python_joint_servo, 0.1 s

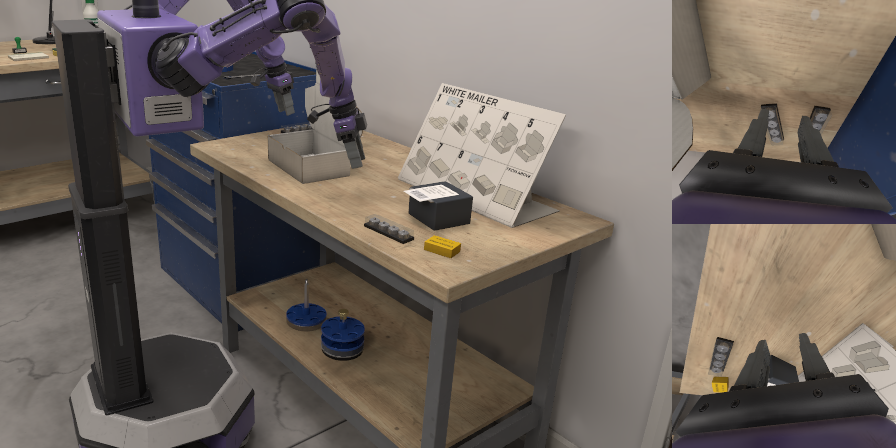R joints 132 36 28 115 -75 -55 119, 505 -240 120, 27 -12 -96, 59 80 6, 42. L joints 136 7 -9 101 16 -24 -10, 552 338 113, 25 1 -97, -8 100 -1, 42. Torso joints 770. Base. Camera -316 -1701 670, 42 81 -40, 89 -45 2
right.servo_j([2.305, 0.620, 0.492, 2.006, -1.311, -0.961, 2.077])
right.gripper.move(0.042)
left.servo_j([2.376, 0.126, -0.160, 1.759, 0.284, -0.418, -0.170])
left.gripper.move(0.042)
torso.move(0.770)
base.move(0.000, 0.000, 0.000)

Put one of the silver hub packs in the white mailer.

right.servo_j([2.382, 0.775, 0.346, 1.974, -1.212, -1.010, 2.104])
left.servo_j([2.192, 0.200, -0.204, 1.394, 0.331, -0.704, -0.101])
torso.move(0.769)
